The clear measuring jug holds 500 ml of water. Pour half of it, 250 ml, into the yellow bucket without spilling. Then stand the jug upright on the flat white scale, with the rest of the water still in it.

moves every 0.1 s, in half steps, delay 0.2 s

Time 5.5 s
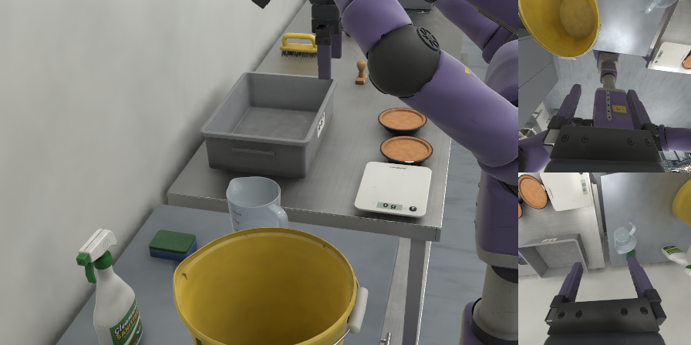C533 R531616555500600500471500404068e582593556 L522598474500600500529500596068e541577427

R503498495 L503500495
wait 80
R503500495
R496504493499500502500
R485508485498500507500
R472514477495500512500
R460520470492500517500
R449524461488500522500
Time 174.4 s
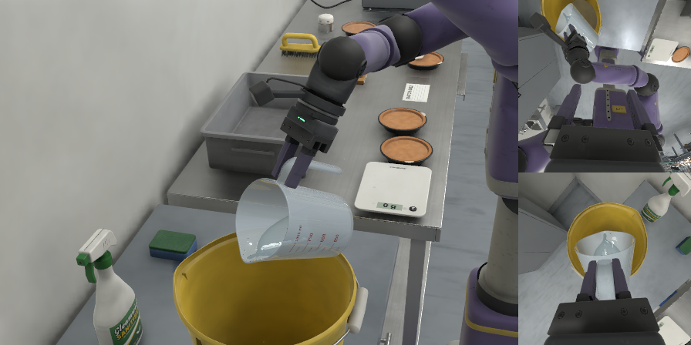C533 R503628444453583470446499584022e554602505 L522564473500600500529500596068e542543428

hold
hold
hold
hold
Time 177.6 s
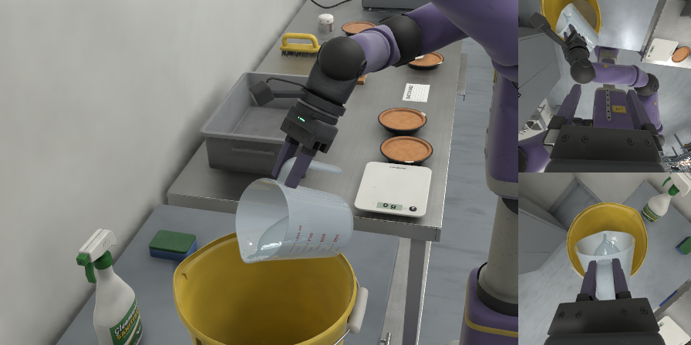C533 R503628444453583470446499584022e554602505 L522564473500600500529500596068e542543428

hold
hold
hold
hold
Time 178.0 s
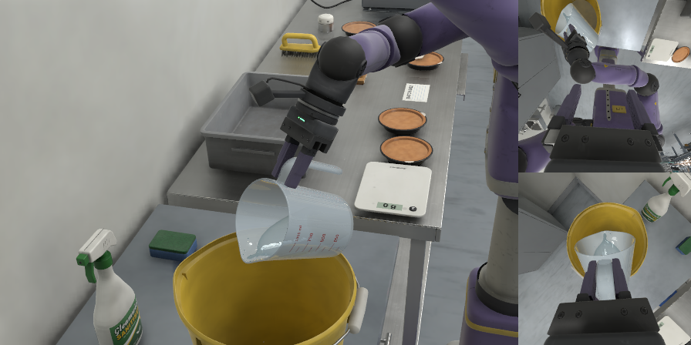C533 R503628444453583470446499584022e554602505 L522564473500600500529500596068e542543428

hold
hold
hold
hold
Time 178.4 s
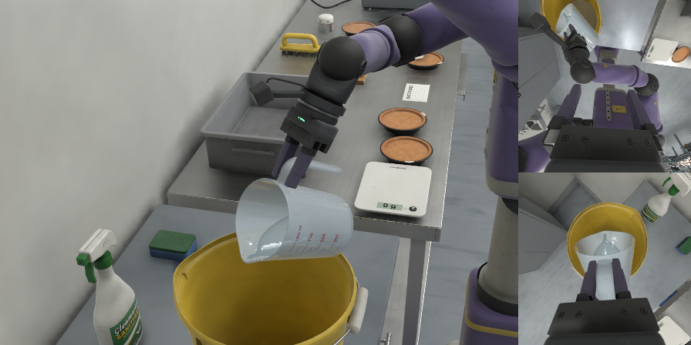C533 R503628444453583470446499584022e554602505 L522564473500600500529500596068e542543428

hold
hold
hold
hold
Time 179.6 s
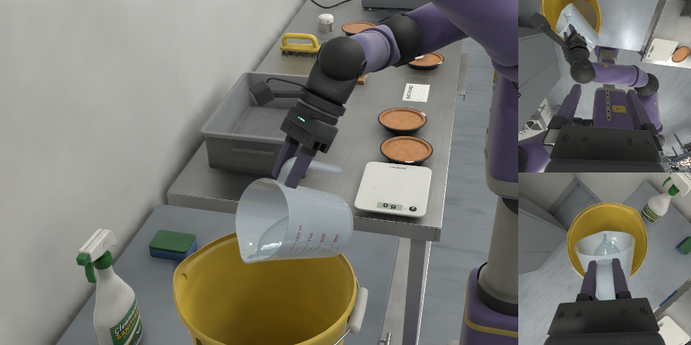C533 R503628444453583470446499584022e554602505 L522564473500600500529500596068e542543428

hold
hold
hold
hold
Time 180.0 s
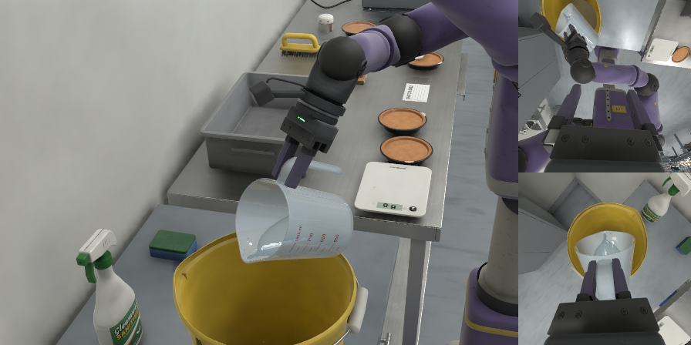C533 R503628444453583470446499584022e554602505 L522564473500600500529500596068e542543428

hold
hold
hold
hold
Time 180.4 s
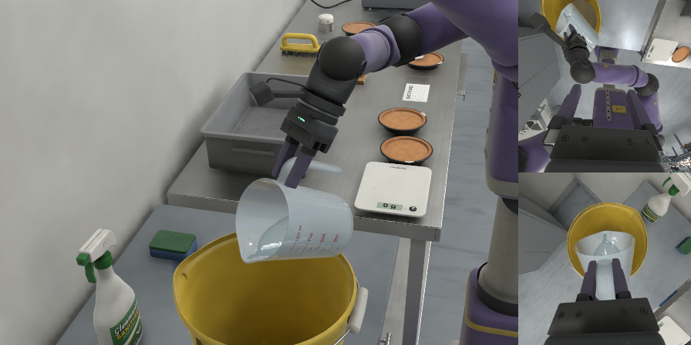C533 R503628444453583470446499584022e554602505 L522564473500600500529500596068e542543428

hold
hold
hold
hold
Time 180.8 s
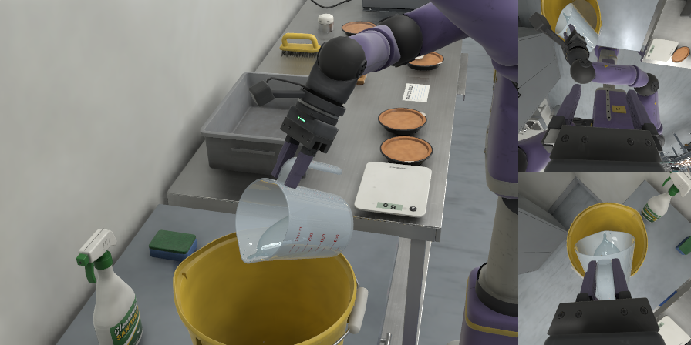C533 R503628444453583470446499584022e554602505 L522564473500600500529500596068e542543428

hold
hold
hold
hold
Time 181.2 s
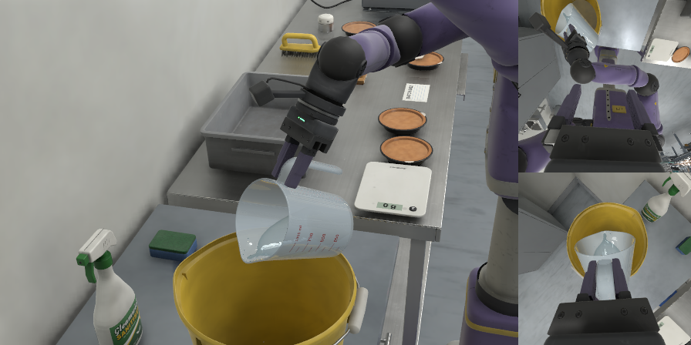C533 R503628444453583470446499584022e554602505 L522564473500600500529500596068e542543428

hold
hold
hold
hold
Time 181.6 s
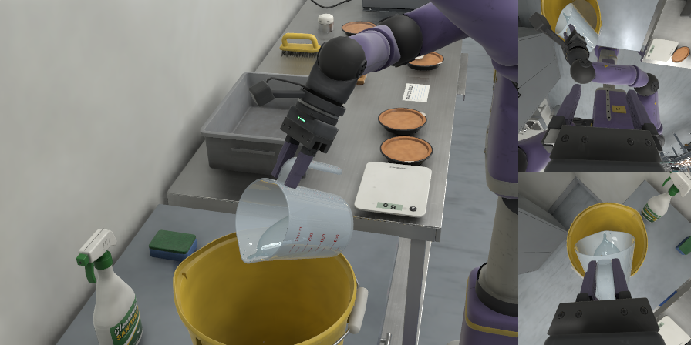C533 R503628444453583470446499584022e554602505 L522564473500600500529500596068e542543428

hold
hold
hold
hold
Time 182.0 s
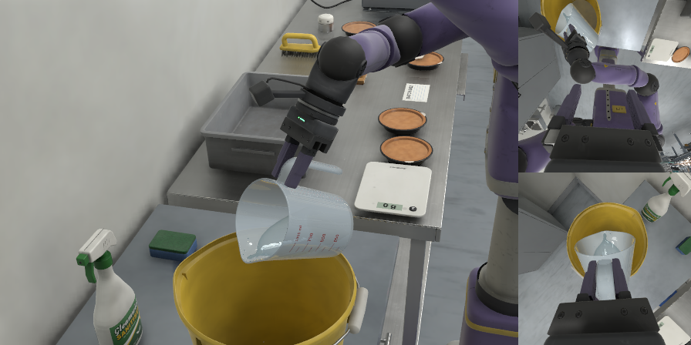C533 R503628444453583470446499584022e554602505 L522564473500600500529500596068e542543428

hold
hold
hold
hold
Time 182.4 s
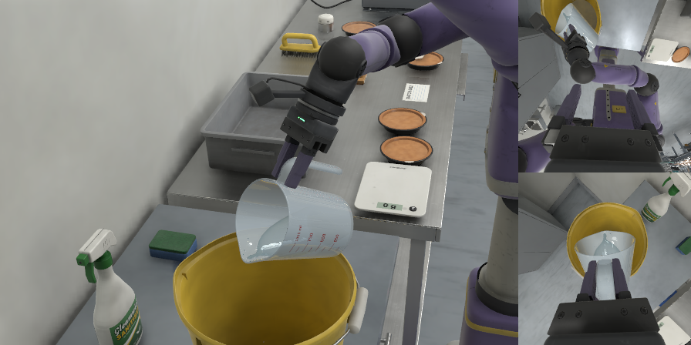C533 R503628444453583470446499584022e554602505 L522564473500600500529500596068e542543428

hold
hold
hold
hold
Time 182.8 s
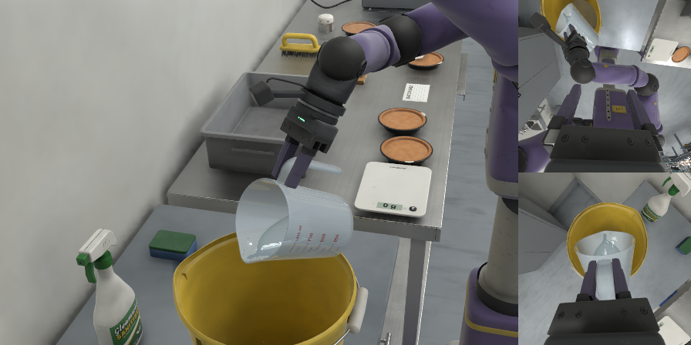C533 R503628444453583470446499584022e554602505 L522564473500600500529500596068e542543428

hold
hold
hold
hold
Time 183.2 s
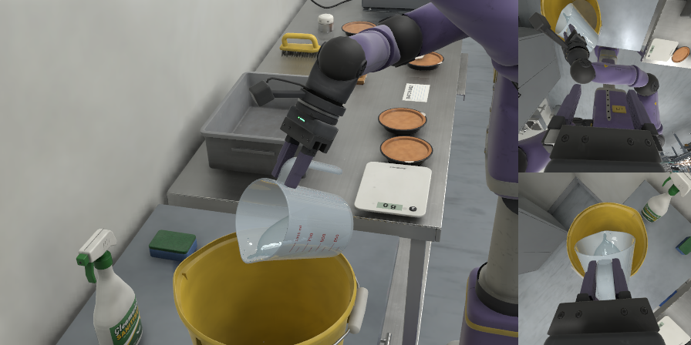C533 R503628444453583470446499584022e554602505 L522564473500600500529500596068e542543428

hold
hold
hold
hold
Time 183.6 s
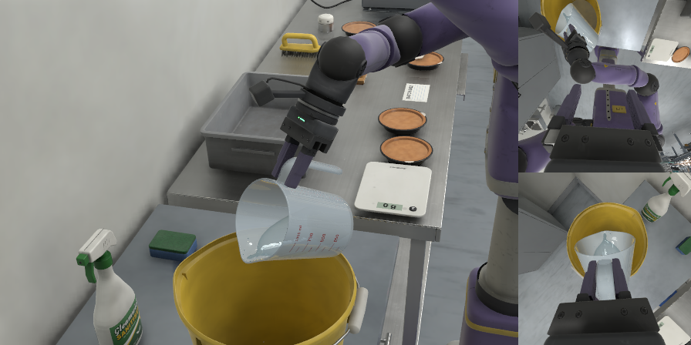C533 R503628444453583470446499584022e554602505 L522564473500600500529500596068e542543428

hold
hold
hold
hold
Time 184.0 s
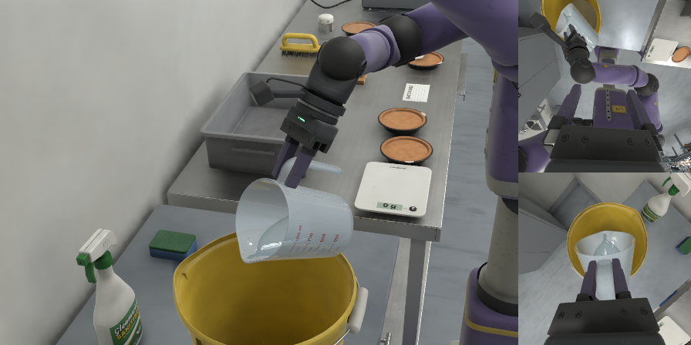C533 R503628444453583470446499584022e554602505 L522564473500600500529500596068e542543428

hold
hold
hold
hold
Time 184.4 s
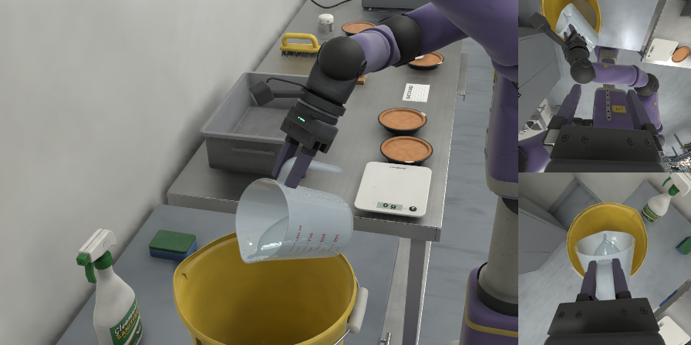C533 R503628444453583470446499584022e554602505 L522564473500600500529500596068e542543428

hold
hold
hold
hold
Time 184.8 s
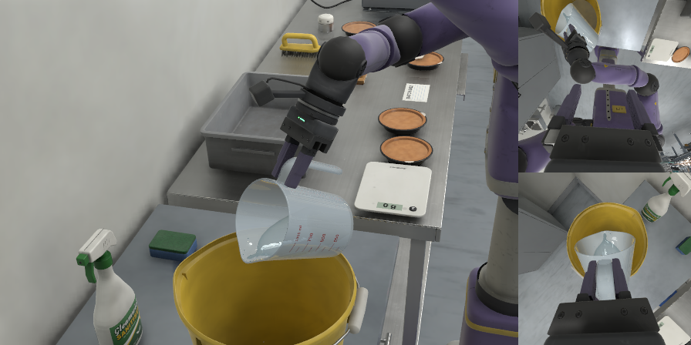C533 R503628444453583470446499584022e554602505 L522564473500600500529500596068e542543428

hold
hold
hold
hold
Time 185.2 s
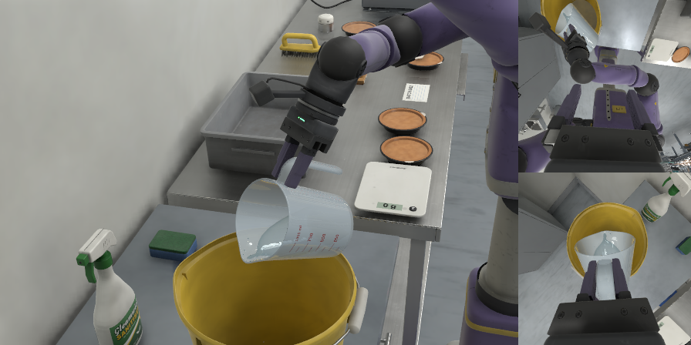C533 R503628444453583470446499584022e554602505 L522564473500600500529500596068e542543428

hold
hold
hold
hold
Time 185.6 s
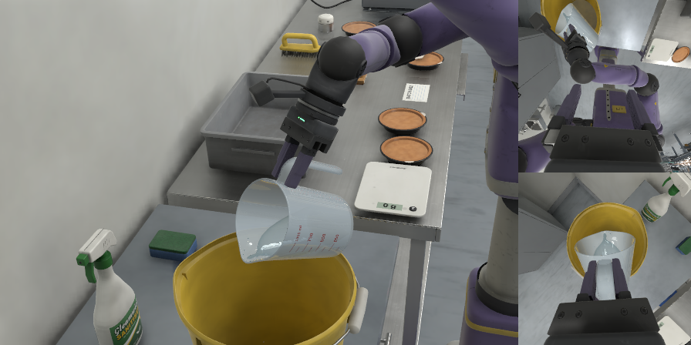C533 R503628444453583470446499584022e554602505 L522564473500600500529500596068e542543428

hold
hold
hold
hold
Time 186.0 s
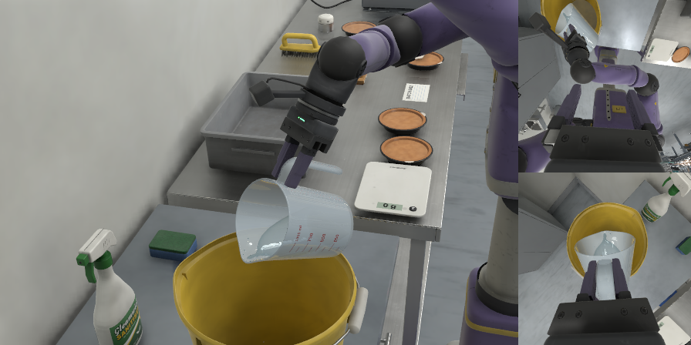C533 R503628444453583470446499584022e554602505 L522564473500600500529500596068e542543428

hold
hold
hold
hold
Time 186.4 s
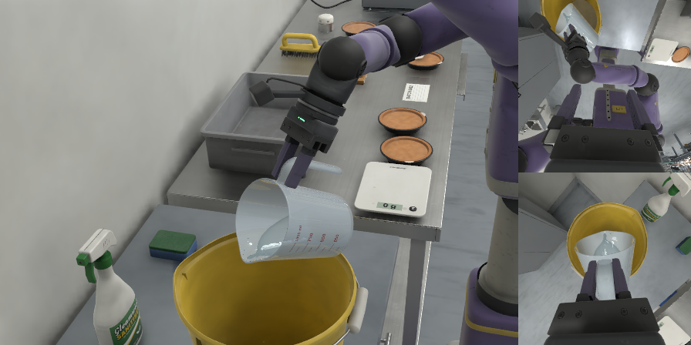C533 R503628444453583470446499584022e554602505 L522564473500600500529500596068e542543428

hold
hold
hold
hold
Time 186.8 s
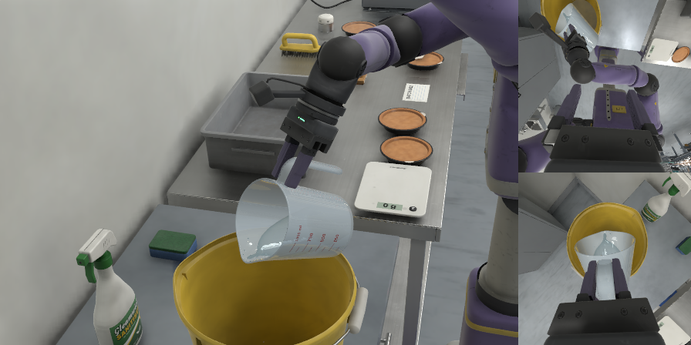C533 R503628444453583470446499584022e554602505 L522564473500600500529500596068e542543428

hold
hold
hold
hold
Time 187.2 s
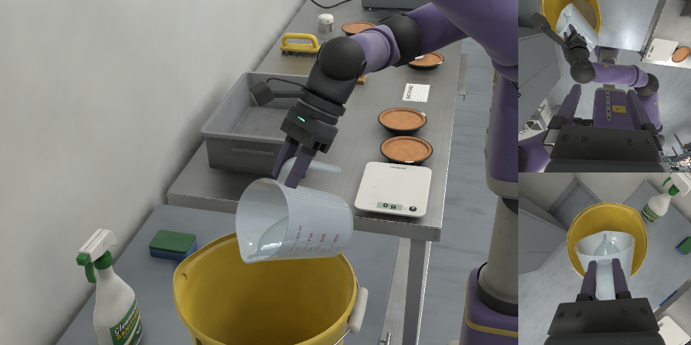C533 R503628444453583470446499584022e554602505 L522564473500600500529500596068e542543428

hold
hold
hold
hold
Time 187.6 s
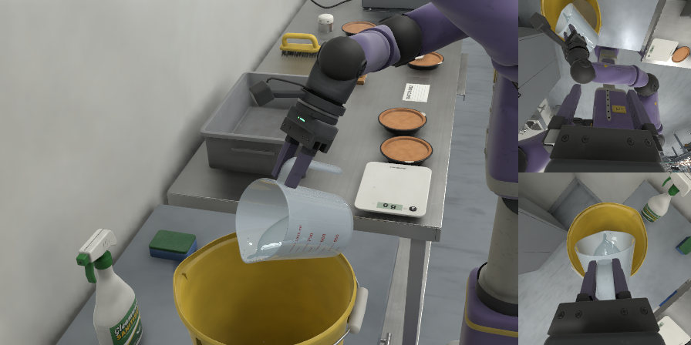C533 R503628444453583470446499584022e554602505 L522564473500600500529500596068e542543428

hold
hold
hold
hold
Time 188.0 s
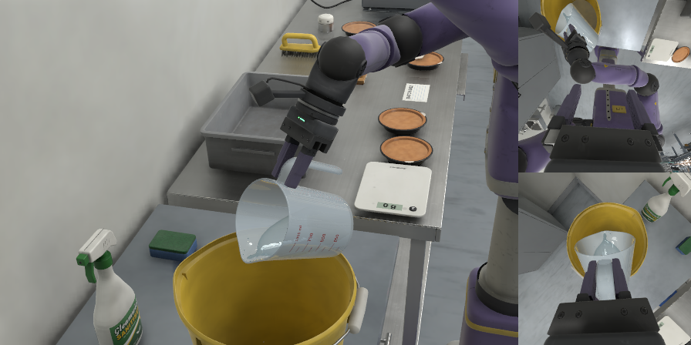C533 R503628444453583470446499584022e554602505 L522564473500600500529500596068e542543428

hold
hold
hold
hold
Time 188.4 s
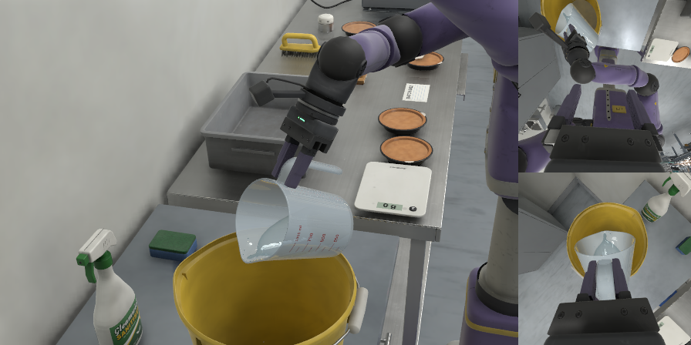C533 R503628444453583470446499584022e554602505 L522564473500600500529500596068e542543428

hold
hold
hold
hold
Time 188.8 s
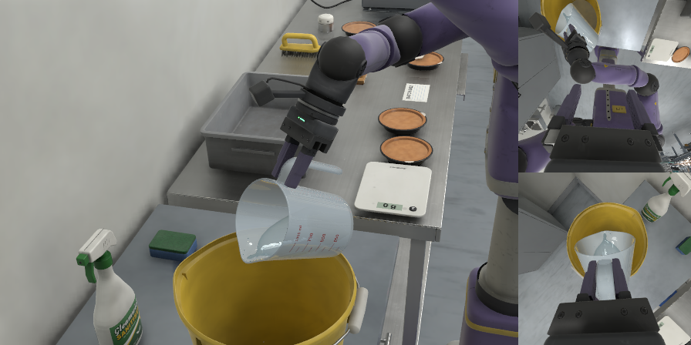C533 R503628444453583470446499584022e554602505 L522564473500600500529500596068e542543428

hold
hold
hold
hold
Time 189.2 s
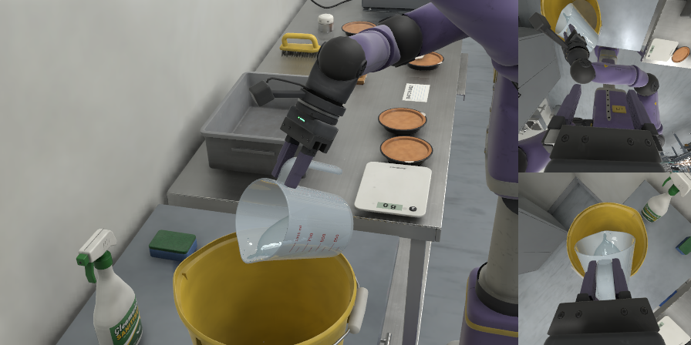C533 R503628444453583470446499584022e554602505 L522564473500600500529500596068e542543428

hold
hold
hold
hold
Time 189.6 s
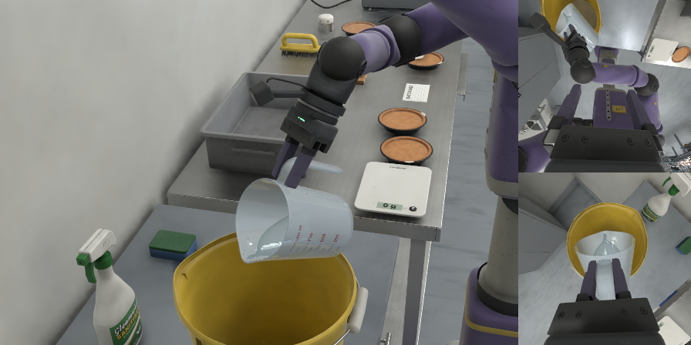C533 R503628444453583470446499584022e554602505 L522564473500600500529500596068e542543428

hold
hold
hold
hold
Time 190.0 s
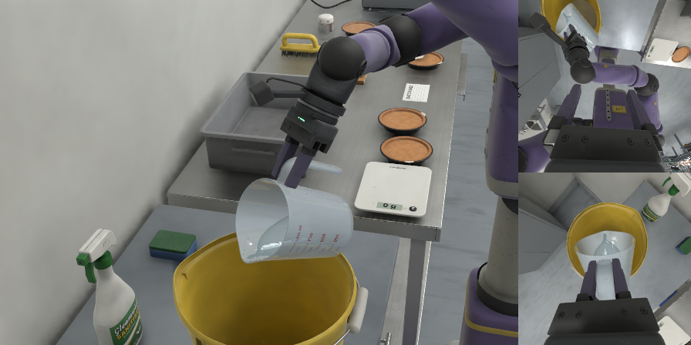C533 R503628444453583470446499584022e554602505 L522564473500600500529500596068e542543428

hold
hold
hold
hold
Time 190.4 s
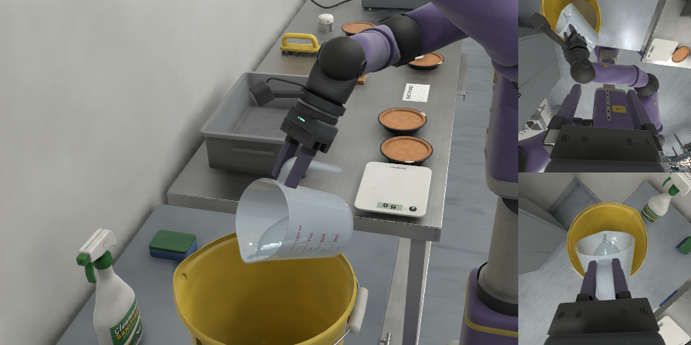C533 R503628444453583470446499584022e554602505 L522564473500600500529500596068e542543428

hold
hold
hold
hold
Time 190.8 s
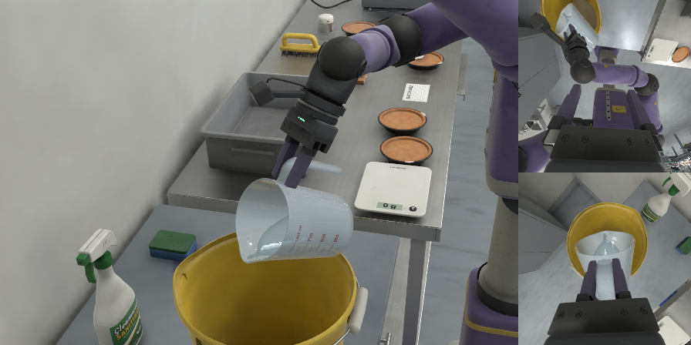C533 R503628444453583470446499584022e554602505 L522564473500600500529500596068e542543428

hold
hold
hold
hold
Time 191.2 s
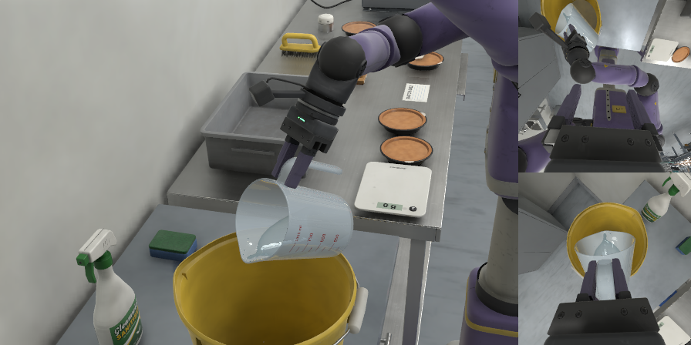C533 R503628444453583470446499584022e554602505 L522564473500600500529500596068e542543428

hold
hold
hold
hold
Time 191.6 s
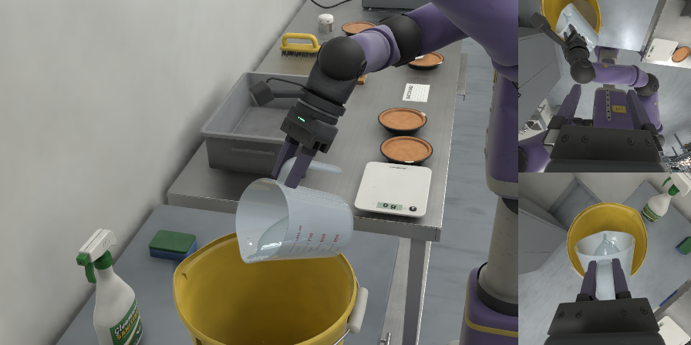C533 R503628444453583470446499584022e554602505 L522564473500600500529500596068e542543428

hold
hold
hold
hold
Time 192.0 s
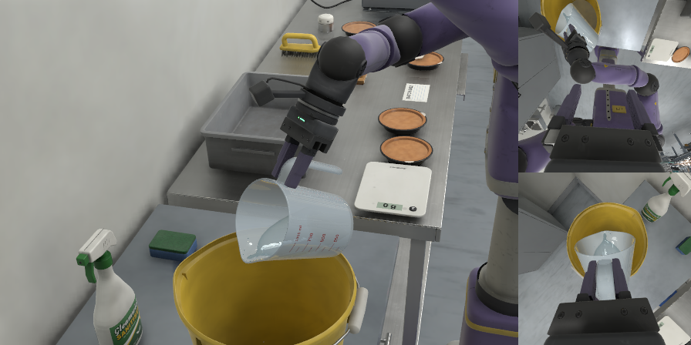C533 R503628444453583470446499584022e554602505 L522564473500600500529500596068e542543428

hold
hold
hold
hold
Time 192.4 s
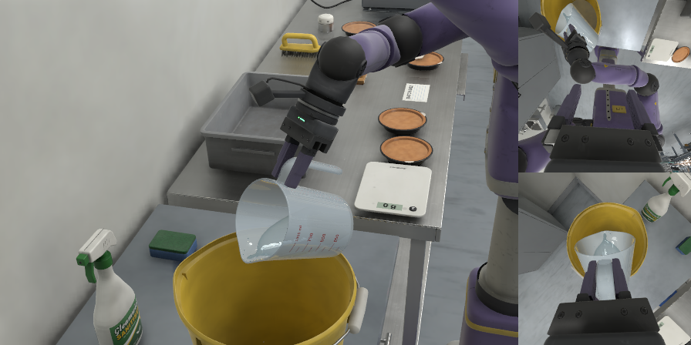C533 R503628444453583470446499584022e554602505 L522564473500600500529500596068e542543428

hold
hold
hold
hold
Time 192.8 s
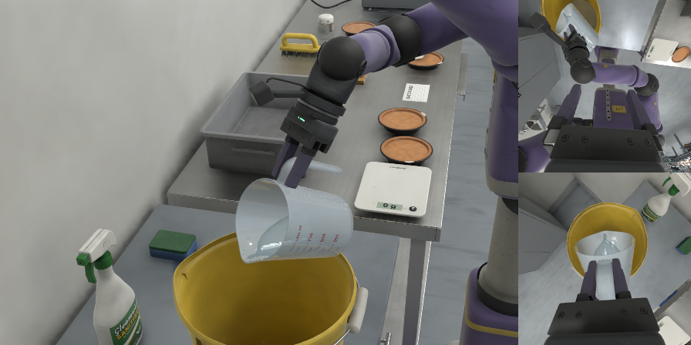C533 R503628444453583470446499584022e554602505 L522564473500600500529500596068e542543428

hold
hold
hold
hold
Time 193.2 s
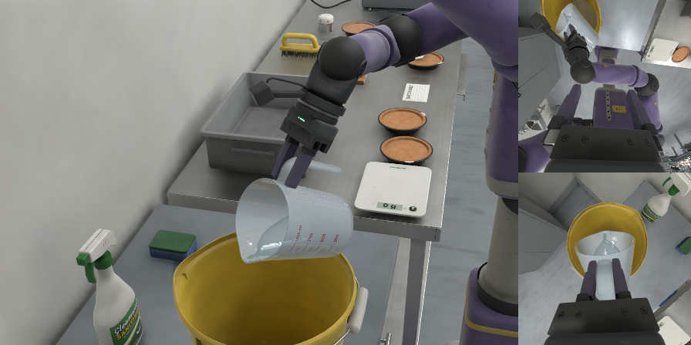C533 R503628444453583470446499584022e554602505 L522564473500600500529500596068e542543428

hold
hold
hold
hold
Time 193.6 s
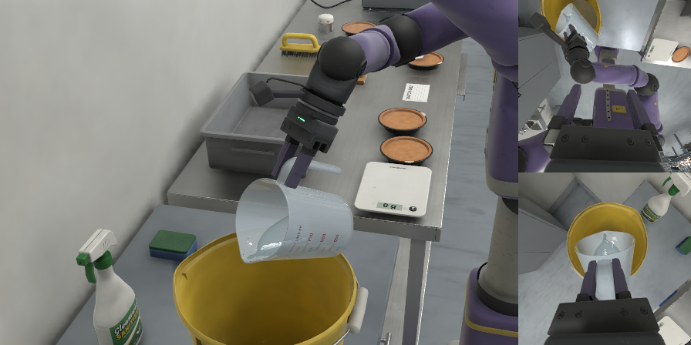C533 R503628444453583470446499584022e554602505 L522564473500600500529500596068e542543428

hold
hold
hold
hold
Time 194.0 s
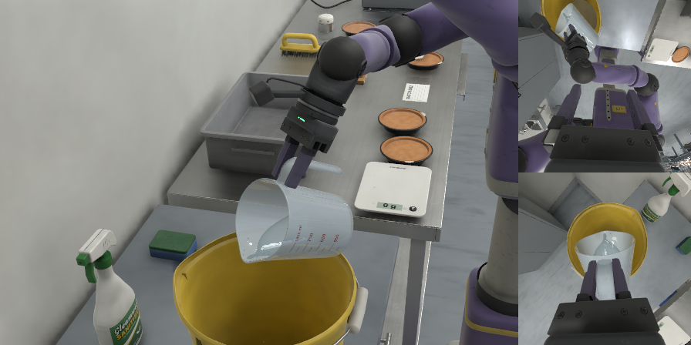C533 R503628444453583470446499584022e554602505 L522564473500600500529500596068e542543428

hold
hold
hold
hold
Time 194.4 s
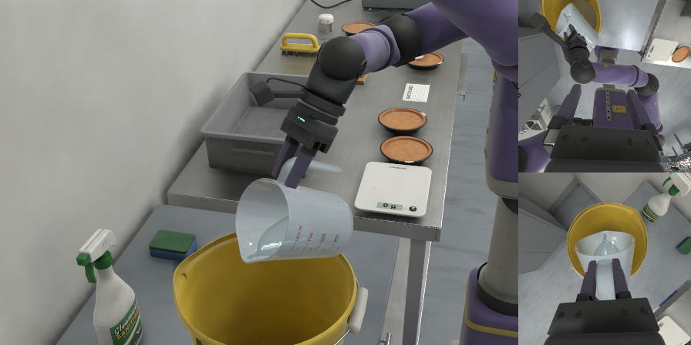C533 R503628444453583470446499584022e554602505 L522564473500600500529500596068e542543428

hold
hold
hold
hold
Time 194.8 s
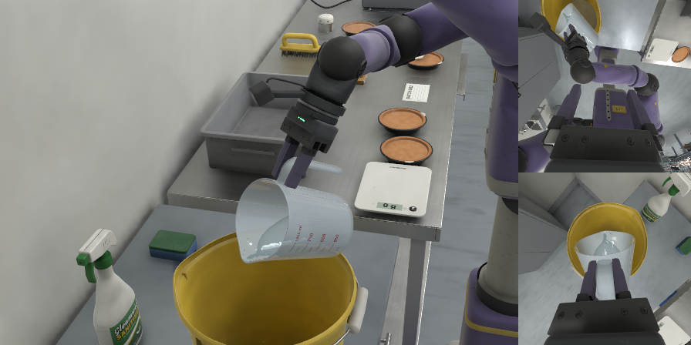C533 R503628444453583470446499584022e554602505 L522564473500600500529500596068e542543428

hold
hold
hold
hold
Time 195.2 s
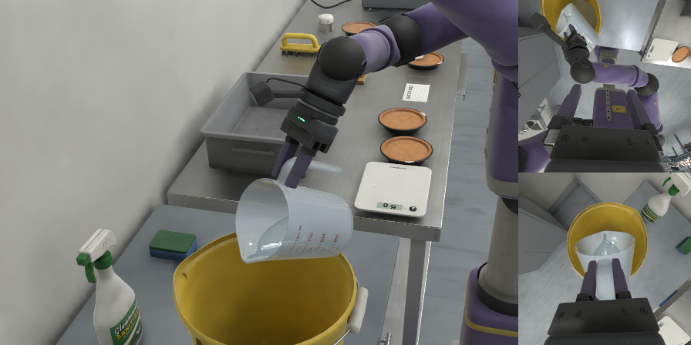C533 R503628444453583470446499584022e554602505 L522564473500600500529500596068e542543428

hold
hold
hold
hold
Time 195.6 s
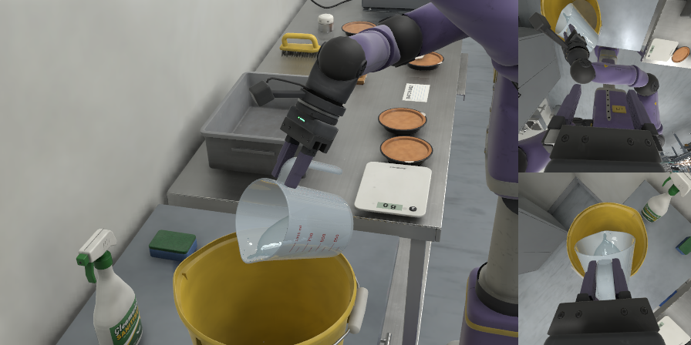C533 R503628444453583470446499584022e554602505 L522564473500600500529500596068e542543428

hold
hold
hold
hold
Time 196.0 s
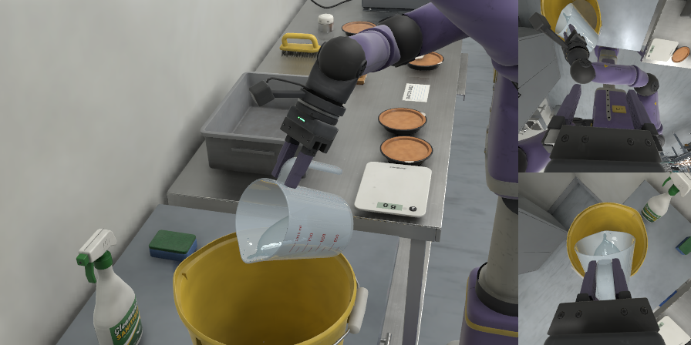C533 R503628444453583470446499584022e554602505 L522564473500600500529500596068e542543428

hold
hold
hold
hold
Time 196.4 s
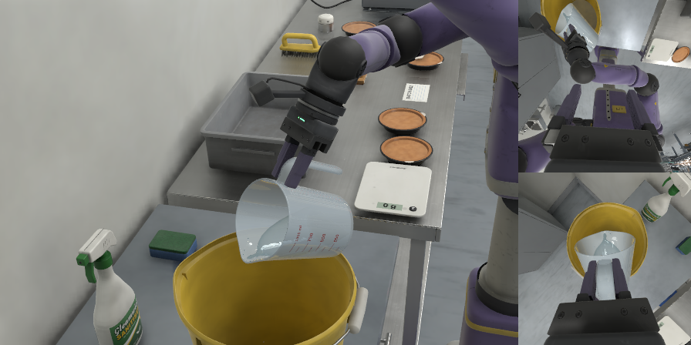C533 R503628444453583470446499584022e554602505 L522564473500600500529500596068e542543428

hold
hold
hold
hold
